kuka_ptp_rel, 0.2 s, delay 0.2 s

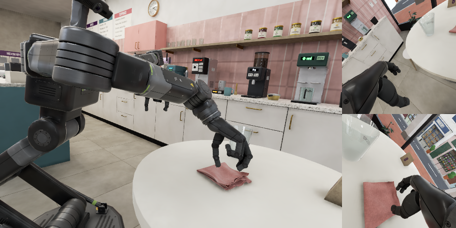R joints 97 49 -99 92 48 -67 68, 621 -305 53, 2 -13 -99, 97 -25 5, 43, tips 15 18 125, 24 76 125, 6 76 126, -10 41 66, -21 39 60. L joints 116 23 -100 134 69 -100 126, 387 62 145, 3 0 -100, -96 -29 -3, 76, tips 15 -1 125, 23 -92 126, 6 -92 125, -10 -41 66, -21 -39 60. Torso joints 191. Camera 425 -795 279, 4 98 -18, 100 -3 7

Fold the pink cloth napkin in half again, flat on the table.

R: PTP_REL {A1 -0.12, A2 -1.57, A3 -0.83, A4 -1.53, A5 -4.70, A6 -3.76, A7 3.27}
R: GRIP(43.4)
L: GRIP(75.5)
